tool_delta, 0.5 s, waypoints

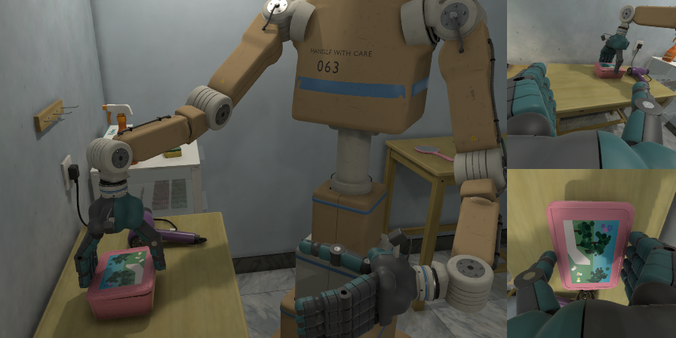R -312 546 809, 0 100 -5, -99 -1 -16, 136, tips 0 -83 181, 43 79 184, 14 79 184, -14 79 184, -43 79 184. L 99 457 613, -99 8 13, 12 -16 98, 156, tips 0 97 180, 43 -94 184, 14 -94 184, -14 -94 184, -43 -94 184. Camera 626, 0 36 93, 100 1 0

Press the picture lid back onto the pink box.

R502496505495497499485t500527504i500487502m500487502r500487502l500487502 L500500500500500500500t500500500i500500500m500500500r500500500l500500500
